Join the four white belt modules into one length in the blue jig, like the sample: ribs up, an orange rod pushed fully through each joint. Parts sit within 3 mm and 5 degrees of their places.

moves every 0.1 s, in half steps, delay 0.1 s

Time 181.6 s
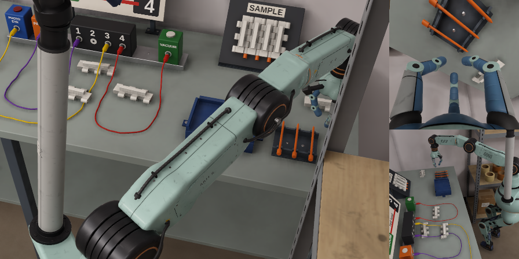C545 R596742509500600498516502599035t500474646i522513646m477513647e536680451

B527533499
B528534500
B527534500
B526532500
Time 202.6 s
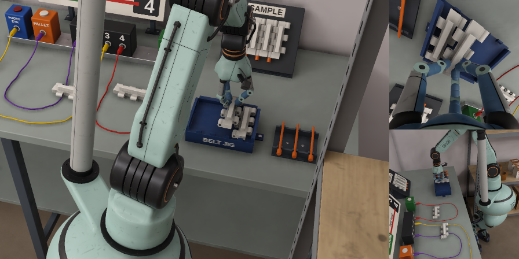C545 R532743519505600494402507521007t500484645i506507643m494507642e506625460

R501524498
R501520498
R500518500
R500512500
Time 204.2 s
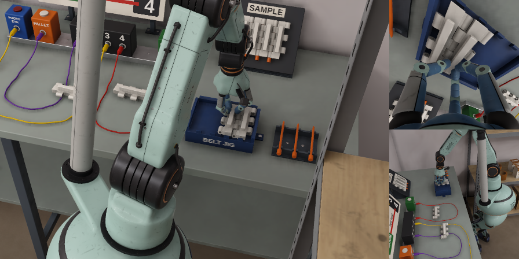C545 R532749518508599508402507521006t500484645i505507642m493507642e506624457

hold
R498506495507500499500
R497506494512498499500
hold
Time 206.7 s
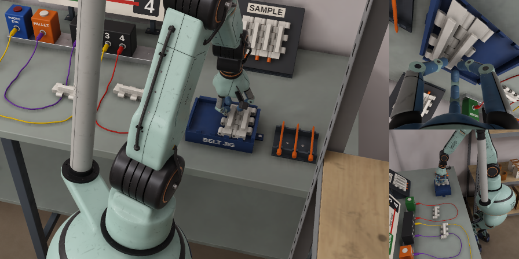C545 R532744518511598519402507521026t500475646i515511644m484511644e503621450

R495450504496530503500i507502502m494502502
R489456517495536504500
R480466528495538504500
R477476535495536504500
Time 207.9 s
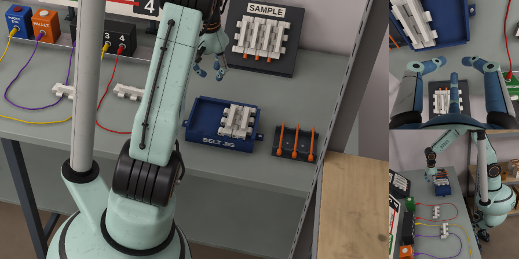C545 R517731539512599501448505585035t500474647i522513646m478513646e500625464

R473500542500536504500
R470502543500536504500
R470502543500538504500
R472502544499538506500
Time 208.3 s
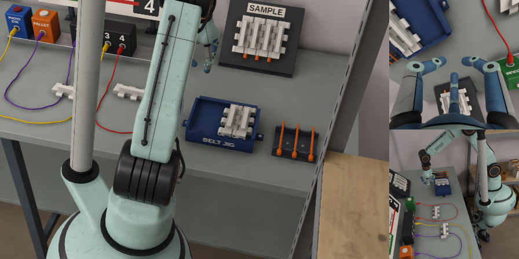C545 R510732549508600497477504597035t500474647i522513646m478513646e499630473

R473502542501536507500
R473502542502536505500
R471502541502536505500
R471506541502536505500
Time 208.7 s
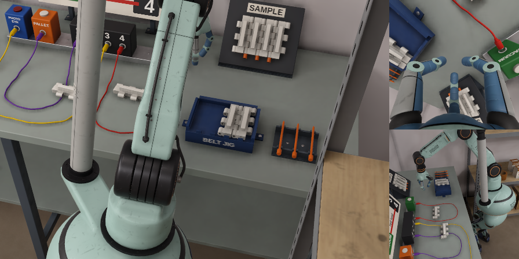C545 R504732557504600496501504600035t500474647i522513646m478513646e497635480

R474510540502536505500
R477514535503532504500
R480518528503528504500
R488512514501516503500
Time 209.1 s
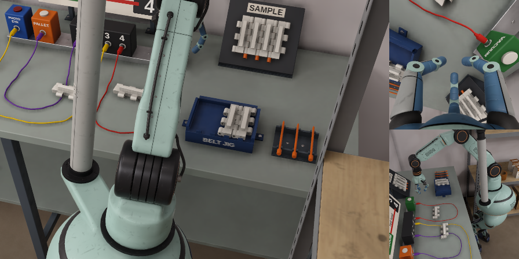C545 R499735565500600497525503597035t500474647i522513646m478513646e496640487

hold
hold
hold
B499500500
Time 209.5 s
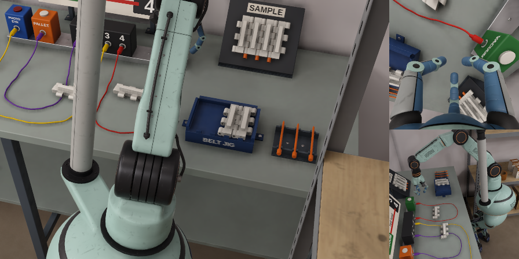C545 R498735565499600497527503596035t500474647i522513646m478513646e496640487

B492501500
B479504500
B464507500
B451509500
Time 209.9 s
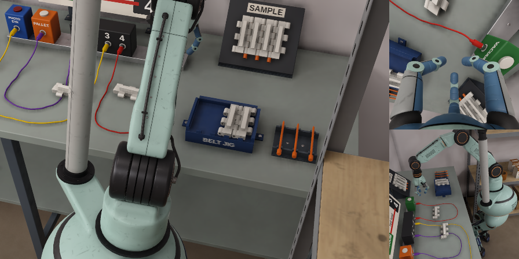C545 R492735563499600497527503596035t500474647i522513646m478513646e488640484

B445509499
B443510499
B447509500
B453508500
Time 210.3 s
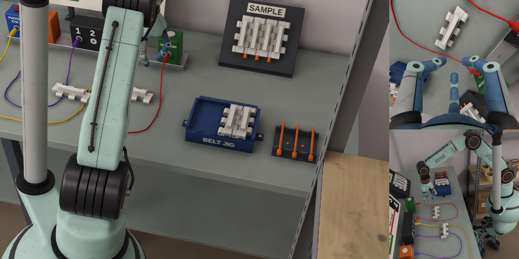C545 R468735554499600497527503596035t500474647i522513646m478513646e466640475

B465506500
B479504500
hold
hold
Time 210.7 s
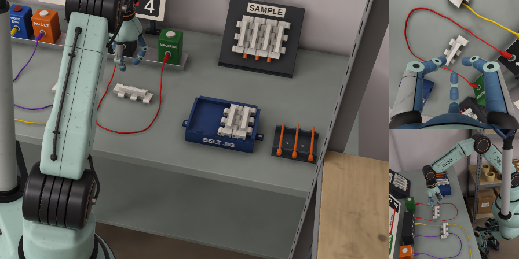C545 R458735550500600497527503596035t500474647i522513646m478513646e456640471

hold
hold
R498500499
R500500500
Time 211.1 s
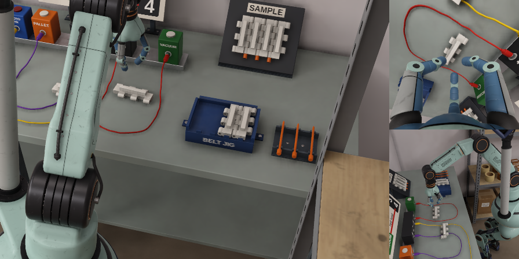C545 R459735550499600497527503596035t500474647i522513646m478513646e456640472

hold
hold
R500518500
R502540501
R504566502
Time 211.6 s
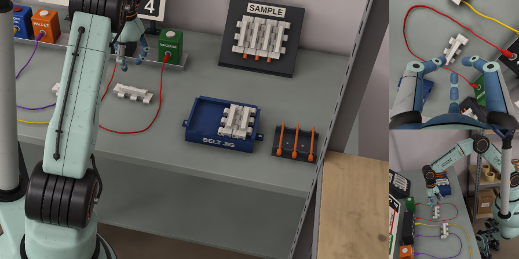C545 R459738550499600497527503596035t500474647i522513646m478513646e456641473

R503580504500502500500
R502576501
R502560501
R502544501
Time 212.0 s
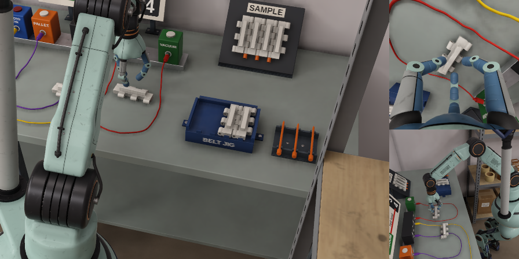C545 R459753551499600496528504596035t500474647i522513646m478513646e457647478

R500530500
R500514500
hold
hold
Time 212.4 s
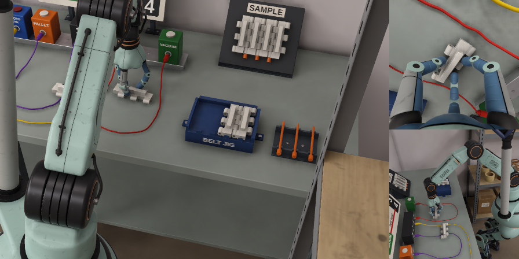C545 R460759551499600497528503596035t500474647i522513646m478513646e457649480

Rt500507500i496497501m504497501
Rt500513500i491494501m509494501
Rt500513500i490494500m510494500
Rt500502499i496498499m504498499
Rt500506496i493495495m508494494
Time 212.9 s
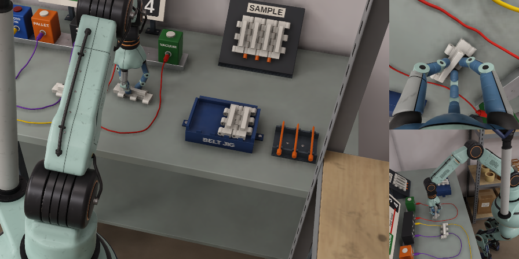C545 R460759551499600497528503596019t500483648i515509647m485510648e457649480

Rt500512492i487491490m514489489
Rt500516491i482489487m518488487
Ri486490491m514490491
R500498500t500516492i491490494m510490494
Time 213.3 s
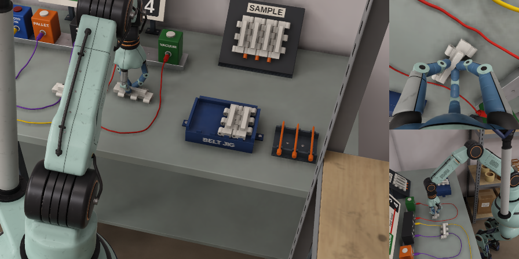C545 R460759551499600497528503596007t500485645i506508642m493508642e457649480

R500480500i493489495m509489494
R500460500500496500500i493489494m508489493
R500444500500484500500i489490492m511490491
R504436497500470500500
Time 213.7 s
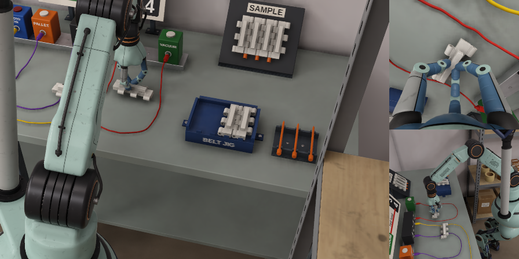C545 R460753551499600497526503597007t500485646i506507643m494507643e457646477

R514438491498462499500
R527446483498462499500
R540460476500462500500
R548474469500462500500
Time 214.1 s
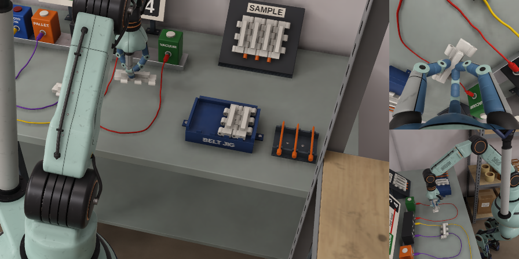C545 R464741548500600497499503600007t500485646i506507643m494507643e459640471

R555484466498462499500
R556490467499464497500
R555496466499464497500
R555498466498462499500
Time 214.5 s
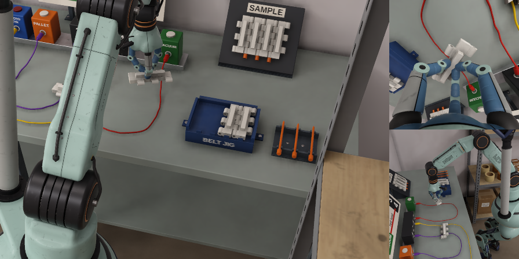C545 R475738541502600497471503596007t500485646i506507643m494507643e463637465

R556498464498462499500
R557498465499462497500
R556500464499464497500
R556500464499462497500
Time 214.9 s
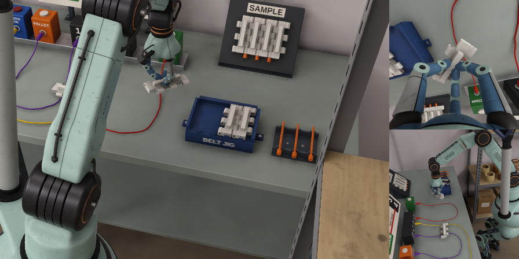C545 R488737533503600497445504583007t500485646i506507643m494507643e467634460

R556500464501462498500
R557500465501464498500
R557500465499464497500
R556500464499462497500
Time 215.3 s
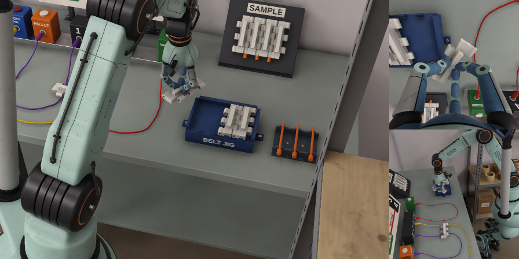C545 R500738526505600498424504565007t500485646i506507643m494507643e470632455

R556500464499462497500
R556504464499462497500
R555510466500462500500
R552512467500464500500
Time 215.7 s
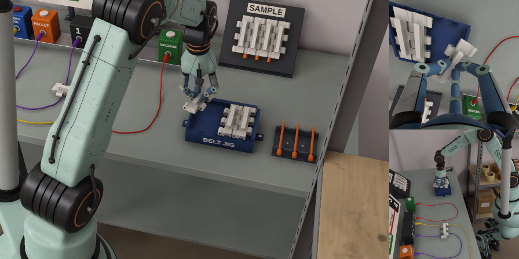C545 R512738518506600500409505541007t500485646i506507643m494507643e474632452

R544516474501470498500
R531518480499476497500
R517512489499486497500
hold
